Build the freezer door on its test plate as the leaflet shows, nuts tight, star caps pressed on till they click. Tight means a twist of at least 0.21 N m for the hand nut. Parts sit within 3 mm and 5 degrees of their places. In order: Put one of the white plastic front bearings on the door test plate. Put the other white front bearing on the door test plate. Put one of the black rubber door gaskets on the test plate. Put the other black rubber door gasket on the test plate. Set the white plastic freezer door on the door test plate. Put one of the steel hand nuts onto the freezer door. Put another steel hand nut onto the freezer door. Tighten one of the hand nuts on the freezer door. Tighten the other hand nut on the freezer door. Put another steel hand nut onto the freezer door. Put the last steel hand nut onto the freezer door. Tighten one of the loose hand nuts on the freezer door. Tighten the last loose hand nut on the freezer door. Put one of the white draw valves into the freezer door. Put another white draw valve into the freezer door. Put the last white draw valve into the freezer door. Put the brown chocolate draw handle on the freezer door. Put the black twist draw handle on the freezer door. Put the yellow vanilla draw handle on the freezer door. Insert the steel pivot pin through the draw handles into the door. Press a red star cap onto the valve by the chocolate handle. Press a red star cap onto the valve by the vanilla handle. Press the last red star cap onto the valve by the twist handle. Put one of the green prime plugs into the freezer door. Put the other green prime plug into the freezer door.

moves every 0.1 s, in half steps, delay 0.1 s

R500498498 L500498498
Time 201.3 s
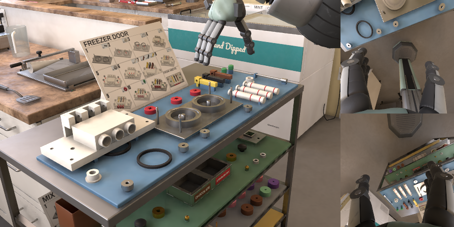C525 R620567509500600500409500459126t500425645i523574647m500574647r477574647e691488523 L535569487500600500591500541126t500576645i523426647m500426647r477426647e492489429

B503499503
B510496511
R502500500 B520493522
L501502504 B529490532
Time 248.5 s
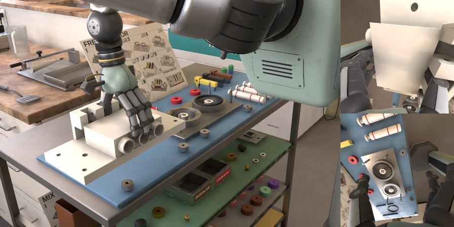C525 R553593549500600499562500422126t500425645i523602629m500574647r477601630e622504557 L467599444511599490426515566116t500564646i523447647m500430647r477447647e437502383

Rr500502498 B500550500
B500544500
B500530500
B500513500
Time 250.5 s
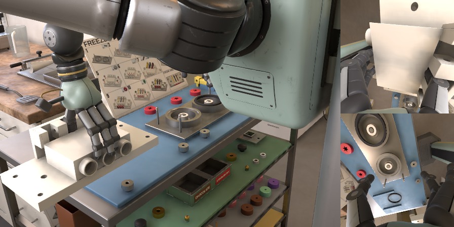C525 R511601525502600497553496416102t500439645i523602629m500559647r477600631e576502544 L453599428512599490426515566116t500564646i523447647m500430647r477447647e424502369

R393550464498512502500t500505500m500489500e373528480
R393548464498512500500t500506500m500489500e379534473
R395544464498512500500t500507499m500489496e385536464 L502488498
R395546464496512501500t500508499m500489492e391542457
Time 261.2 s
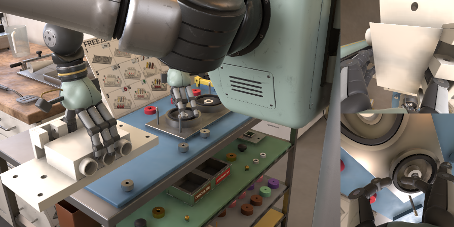C525 R504632541503599490531489406019t500478628i523597634m500516630r477599632e565520546 L453599427512599490426515566116t500564646i523447647m500430647r477447647e424502369

R502496498i500504497
R502476500t500497502i500503498
R506452499500498500500t500498502i500504496
R523432489502486502500t500503500i500503497
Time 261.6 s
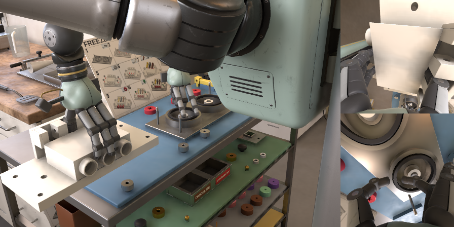C525 R504628542503599490531489406023t500475629i523600632m500516630r477602629e567517546 L453599427512599490426515566116t500564646i523447647m500430647r477447647e424502369

R542418477503474503500t500506499i500504496
R560412469507462504500t500506499i500503498e562444500
R570412463509454506500t500505499e573446496
R566420464507456506500i500504497e571458494
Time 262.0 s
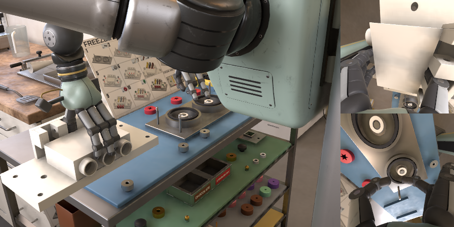C525 R514610536502600495552495415019t500479629i523600632m500516630r477602629e582505546 L453599427512599490426515566116t500564646i523447647m500430647r477447647e424502369

R556432472505464503500t500502500i500502498e557470492
R539450480504474501500
R526466485502482500500i500501499
R517480489500488500500
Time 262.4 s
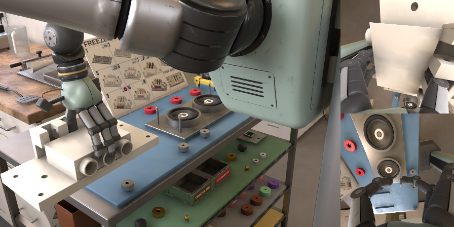C525 R524597531499600500572500430017t500482629i523600631m500516630r477602629e593501544 L453599427512599490426515566116t500564646i523447647m500430647r477447647e424502369

R514486493500494500500i500503497
hold
hold
Ri500503497
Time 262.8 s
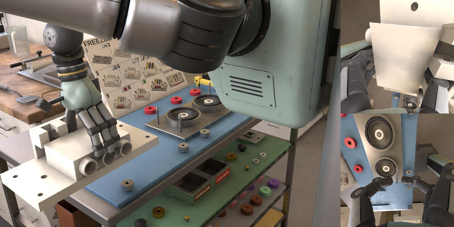C525 R526595530499600500575500433016t500482629i523601631m500516630r477602629e595500544 L453599427512599490426515566116t500564646i523447647m500430647r477447647e424502369

hold
hold
B500495500
B500485500
B500473501
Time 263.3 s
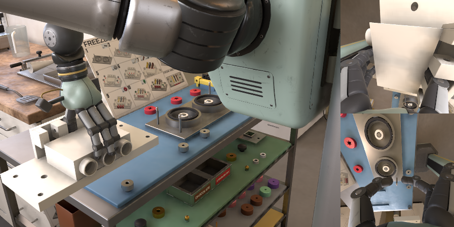C525 R526595530500600500574500433016t500482629i523600631m500516630r477602629e597500546 L453599428512599490426515566116t500564646i523447647m500430647r477447647e426502371

B500462500
B500453500
B500447500
B500442500
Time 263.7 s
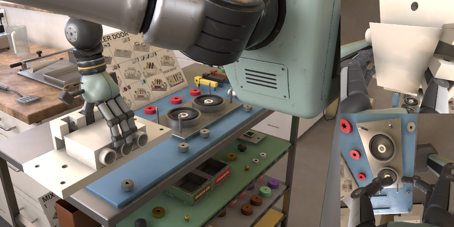C525 R538595544500600500575500433016t500482629i523600631m500516630r477602629e610501561 L466599442512599490426515566116t500564646i523447647m500430647r477447647e439502386

B500439500
B500438500
B500438500
B500441500
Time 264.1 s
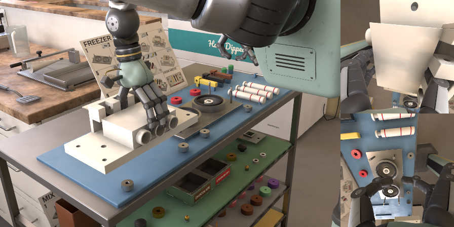C525 R554595562500600500575500433016t500482629i523600631m500516630r477602629e623500576 L481599459512599490426515566116t500564646i523447647m500430647r477447647e453502401

B500447499
B500453499
B500461500
B500472501
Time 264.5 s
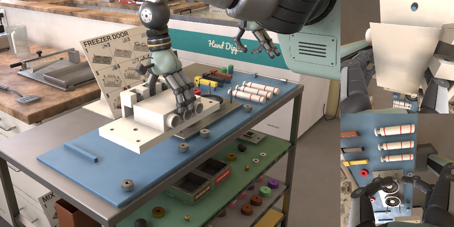C525 R572596582499600499574500433016t500482629i523600631m500516630r477602629e642500597 L499599480512599490426515566116t500564646i523447647m500430647r477447647e471502422

B500482500
hold
hold
hold
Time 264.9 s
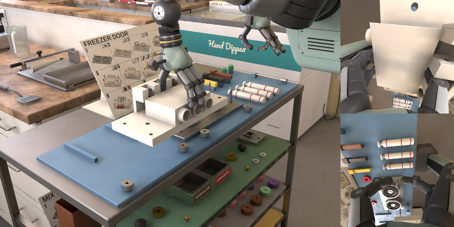C525 R576595587499600499574500433016t500482629i523600631m500516630r477602629e644500600 L503599484512599490426515566116t500564646i523447647m500430647r477447647e474502425

hold
hold
hold
L513490523
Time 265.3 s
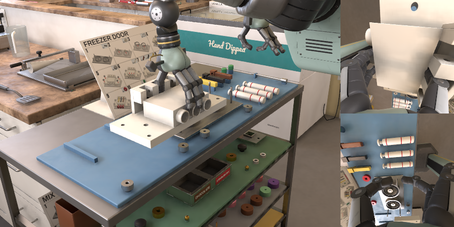C525 R575595586500600500574500433016t500482629i523600631m500516630r477602629e645500600 L502599484512599490426515566116t500564646i523447647m500430647r477447647e474502425

L518492545
L523494569
L530494585
L533496591
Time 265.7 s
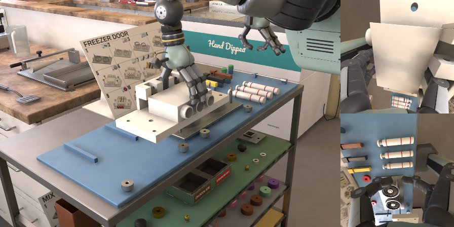C525 R575595586500600500574500433016t500482629i523600631m500516630r477602629e645500600 L506600495512599490426516566116t500564646i523447647m500430647r477447647e475502441

L535498590e523500597
L533496588e528502594
L530494585e532500587
L527494588e537504588
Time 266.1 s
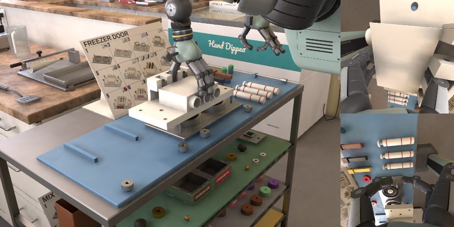C525 R576595587500600499574500433016t500482629i523600631m500516630r477602629e645500600 L514602516512599489426516566116t500564646i523447647m500430647r477447647e480503462

L527496588e542504585
L529496582e545506580
L527494572e544506569
L521494552503500503500e536504551
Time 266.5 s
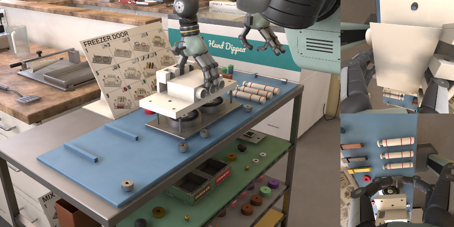C525 R576595587500600499574500433016t500482629i523600631m500516630r477602629e645500600 L520604535512599489426516566116t500564646i523447647m500430647r477447647e489505479

L511492531e527500535
L505490513e516500520
L503488507e509502512
L502490500e506500508
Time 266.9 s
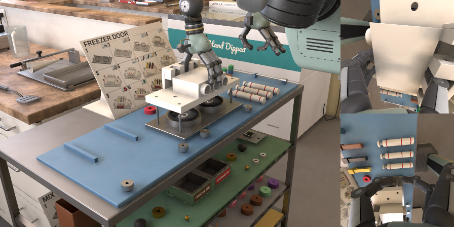C525 R576595587499600499574500433016t500482629i523600631m500516630r477602629e645500600 L522604542511599489426516566116t500564646i523447647m500430647r477447647e493506484

Le507494506
hold
hold
hold
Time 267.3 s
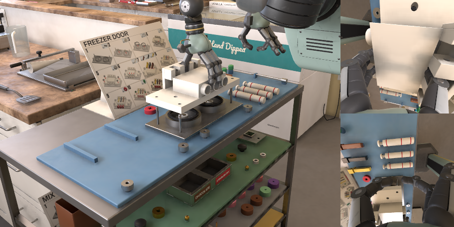C525 R576595587499600499574500433016t500482629i523600631m500516630r477602629e645500600 L523605543511599489426516566116t500564646i523447647m500430647r477447647e493506484

hold
L499486496
L497486493e503496503
Le503496503
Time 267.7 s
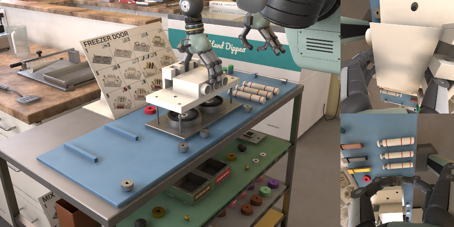C525 R576595587499600499574500433016t500482629i523600631m500516630r477602629e645500600 L522604542511599490426515566116t500564646i523447647m500430647r477447647e492506484

Le505494505
Le507494506
Le507494506
Le507494506
Le507494506
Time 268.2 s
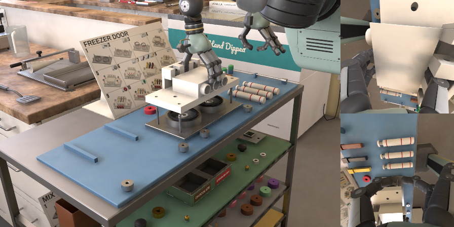C525 R576595587499600499574500433016t500482629i523600631m500516630r477602629e645500600 L522604542511599489426516566116t500564646i523447647m500430647r477447647e492506484

L501492496502498502500e505498505
L503500497e506500508
L503506497e505506507
L501506496e501508504
L499502496e503504505
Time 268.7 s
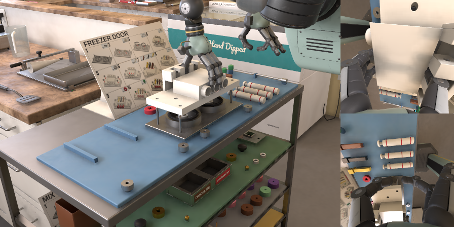C525 R576595587499600499574500433016t500482629i523600631m500516630r477602629e645500600 L523607542512599489426516565116t500564646i523447647m500430647r477447647e492508484

L499500496e503504505
Le503504505
L499500496502498502500e505500505
Le502504502
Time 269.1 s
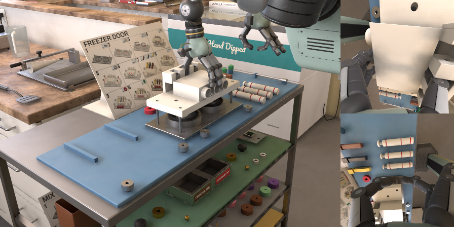C525 R576595586499600500574500433016t500482629i523600631m500516630r477602629e645500600 L523608542512599489426516565116t500564646i523447647m500430647r477447647e493508485

Le502504502
Le502502502
Le502502502
Le502502502
L498484498502500502500
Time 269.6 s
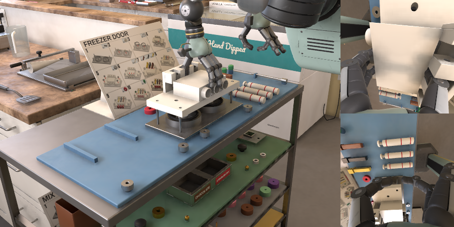C525 R576595587499600499574500433016t500482629i523600631m500516630r477602629e645500600 L523608542512599489426516565116t500564646i523447647m500430647r477446647e492508484

L497474497e504482499
L497474497e506478499
L498482498e508478502
L501494496e505490503
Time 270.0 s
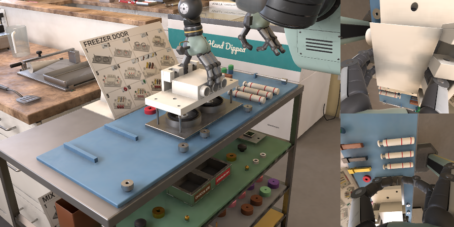C525 R575595587500600499574500433016t500482629i523600631m500516630r477602629e645500600 L522606542512599488426516565116t500564646i523447647m500430647r477446647e493506484

L500498498e505498505
L500496498e505498505
Le503498503
Le502496500
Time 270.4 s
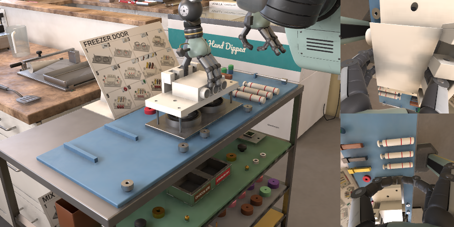C525 R576595587499600499574500433016t500482629i523600631m500516630r477602629e645500600 L522608542512599489426516565116t500564646i523447647m500430647r477446647e493506485

L501488496
hold
hold
hold
L502488500
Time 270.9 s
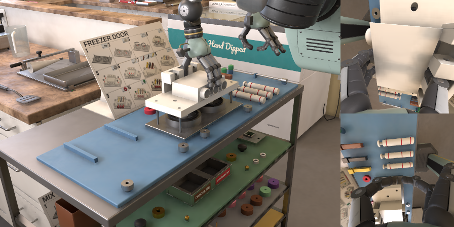C525 R576595587499600499574500433016t500482629i523600631m500516630r477602629e645500600 L522608542512599489426516565116t500564646i523447647m500430647r477446647e493506484

hold
hold
hold
L503480495
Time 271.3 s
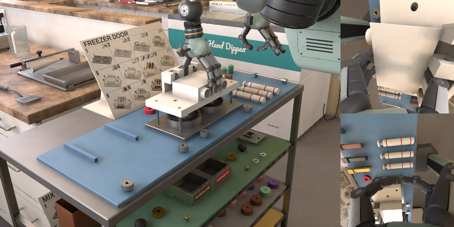C525 R576595587499600499574500433016t500482629i523600631m500516630r477602629e645500600 L522608543512599489426516565116t500564646i523447647m500430647r477446647e493506485

L503472495
L503478497
L503492497
L503500497
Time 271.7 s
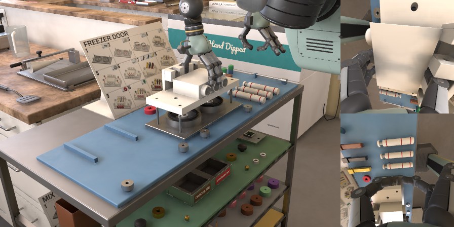C525 R576595587499600499574500433016t500482629i523600631m500516630r477602629e645500600 L523606542512599489426516565116t500564646i523447647m500430647r477446647e493505484

L500500498
R501498496 L500496498
hold
hold
L499482496
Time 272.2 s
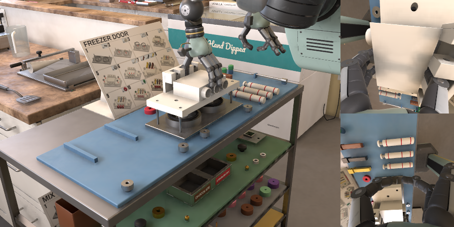C525 R576595587499600499574500433016t500482629i523600631m500516630r477602629e645500600 L523607542512599489426516565116t500564646i523447647m500430647r477446647e493506485

L495474495
Le500492498
L499490496e503496503
L501500496e505498505
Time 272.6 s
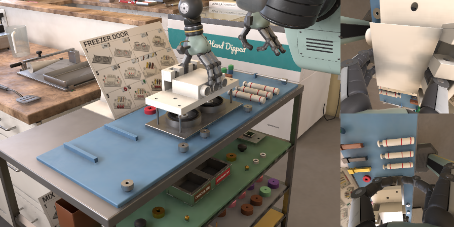C525 R576595587499600499574500433016t500482629i523600631m500516630r477602629e645500600 L522606542512599489426516565116t500564646i523447647m500430647r477446647e493505484

L501500496e503502505
Le502502502
L501490496e503498503
Le503496503
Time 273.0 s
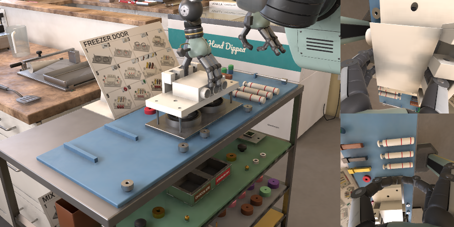C525 R576595587499600499574500433016t500482629i523600631m500516630r477602629e645500600 L522608542512599489426516565116t500564646i523447647m500430647r477446647e493506484

L501488496e503496503
Le503496503
Le503496503
Le502494500
L500480498
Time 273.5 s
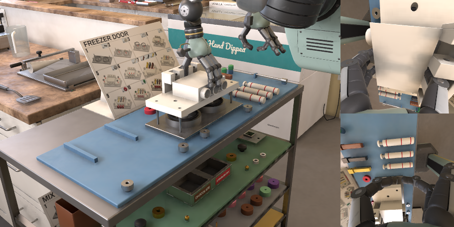C525 R576595587499600499574500433016t500482629i523600631m500516630r477602629e645500600 L522608542512599489426516565116t500564646i523447647m500430647r477446647e493506484

L502472500
L502478500
L502492498
L501500496e503504505
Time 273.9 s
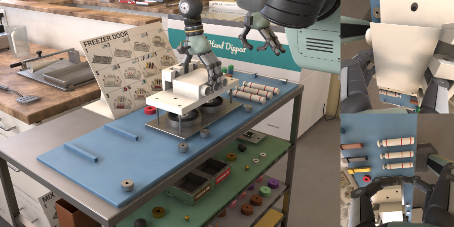C525 R576595587499600499574500433016t500482629i523600631m500516630r477602629e645500600 L522606543512599489426516565116t500564646i523447647m500430647r477446647e493505485

L500500498e503504505
Le505498505
Le503496503
Le503496503
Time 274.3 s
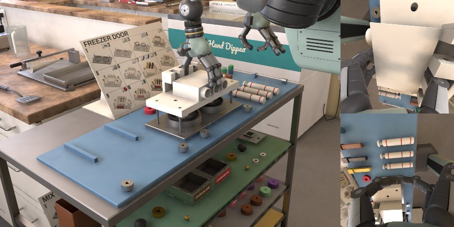C525 R576595586499600500575500433016t500482629i523600631m500516630r477602629e645500600 L522607543512599489426516565116t500564646i523447647m500430647r477446647e493506485

Le503496503
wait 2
L501482496
L499474494
L500480492e502490498
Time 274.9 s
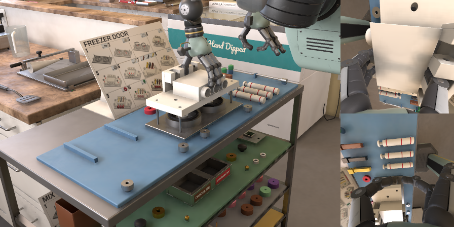C525 R576595587499600499574500433016t500482629i523600631m500516630r477602629e645500600 L522606542512599489426516565116t500564646i523447647m500430647r477446647e493505484

L499492494e502498500
L501500494e503502505
L501498496e503502505
L500494498e505498505
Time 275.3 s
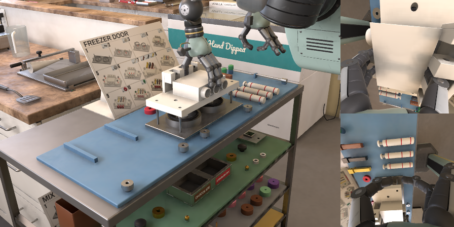C525 R576595587499600499574500433016t500482629i523600631m500516630r477602629e645500600 L522608542512599489426516565116t500564646i523447647m500430647r477446647e493506484

Le503498503
Le502496500
hold
L501490496e503496503
L500496498e503502505
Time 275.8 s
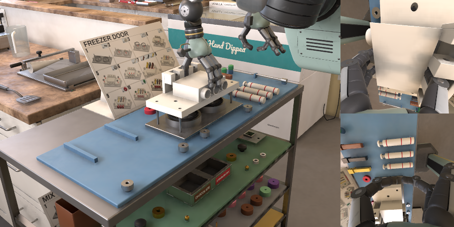C525 R576595587499600499574500433016t500482629i523600631m500516630r477602629e645500600 L522608542512599489426516565116t500564646i523447647m500430647r477446647e493506485

L502502498e505504507
L502502498e505506507
L500500498e503504505
Le503498503
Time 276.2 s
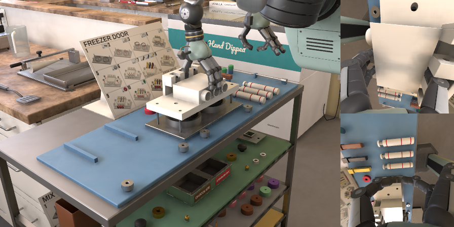C525 R576595587499600499574500433016t500482629i523600631m500516630r477602629e645500600 L522611542512599488426516565116t500564646i523447647m500430647r477446647e493508485

L501490496503498503500
Le503496503
hold
hold
